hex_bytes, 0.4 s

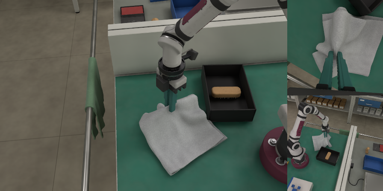R 47 691 587, -1 100 0, 61 1 -80, 9. Camera 782, -3 74 67, 100 5 0

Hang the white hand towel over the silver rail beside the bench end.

79B7D95FA7E78027A1F19
